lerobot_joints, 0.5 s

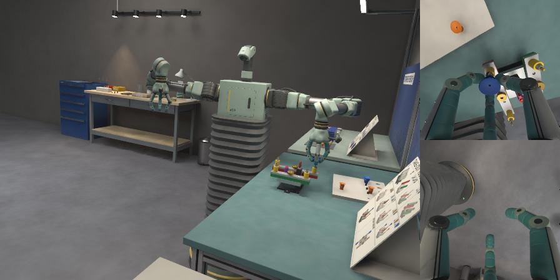R joints 117 88 -89 129 -128 145 -103, 283 -421 270, 0 0 -100, 1 -100 0, 63, tips 0 -39 147, 34 20 147, -34 20 147. L joints 93 84 -93 117 -126 110 -1, 361 453 140, 0 2 -100, 100 3 0, 23, tips 0 19 146, 17 -10 146, -17 -10 145. Torso joints 401. Base. Camera 1818 453 513, -92 -33 -23, -36 93 7
{"right_j1.pos": 117.4, "right_j2.pos": 87.7, "right_j3.pos": -88.7, "right_j4.pos": 128.7, "right_j5.pos": -127.9, "right_j6.pos": 144.8, "right_j7.pos": -103.4, "right_grip.pos": 44, "right_thumb_x.pos": 0.0, "right_thumb_y.pos": -38.9, "right_thumb_z.pos": 146.8, "right_index_x.pos": 34.5, "right_index_y.pos": 20.2, "right_index_z.pos": 147.1, "right_middle_x.pos": -33.9, "right_middle_y.pos": 19.7, "right_middle_z.pos": 146.9, "left_j1.pos": 93.0, "left_j2.pos": 83.6, "left_j3.pos": -92.8, "left_j4.pos": 116.9, "left_j5.pos": -126.0, "left_j6.pos": 110.3, "left_j7.pos": -0.9, "left_grip.pos": 16, "left_thumb_x.pos": 0.0, "left_thumb_y.pos": 18.8, "left_thumb_z.pos": 145.5, "left_index_x.pos": 16.8, "left_index_y.pos": -10.1, "left_index_z.pos": 145.7, "left_middle_x.pos": -17.0, "left_middle_y.pos": -10.3, "left_middle_z.pos": 145.2, "t1.pos": 401.2, "forward.pos": 0.0, "left.pos": 0.0, "turn_left.pos": 0.0}

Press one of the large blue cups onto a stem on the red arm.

{"right_j1.pos": 117.4, "right_j2.pos": 87.6, "right_j3.pos": -88.7, "right_j4.pos": 128.7, "right_j5.pos": -127.8, "right_j6.pos": 144.7, "right_j7.pos": -103.3, "right_grip.pos": 44, "right_thumb_x.pos": 0.0, "right_thumb_y.pos": -39.6, "right_thumb_z.pos": 146.6, "right_index_x.pos": 34.2, "right_index_y.pos": 20.1, "right_index_z.pos": 147.1, "right_middle_x.pos": -33.6, "right_middle_y.pos": 19.4, "right_middle_z.pos": 146.8, "left_j1.pos": 91.6, "left_j2.pos": 83.6, "left_j3.pos": -93.2, "left_j4.pos": 116.8, "left_j5.pos": -125.9, "left_j6.pos": 108.1, "left_j7.pos": 0.1, "left_grip.pos": 6, "left_thumb_x.pos": 0.0, "left_thumb_y.pos": 2.6, "left_thumb_z.pos": 137.4, "left_index_x.pos": -4.2, "left_index_y.pos": 1.2, "left_index_z.pos": 133.7, "left_middle_x.pos": 2.1, "left_middle_y.pos": 1.8, "left_middle_z.pos": 134.2, "t1.pos": 401.2, "forward.pos": 0.0, "left.pos": 0.0, "turn_left.pos": 0.0}
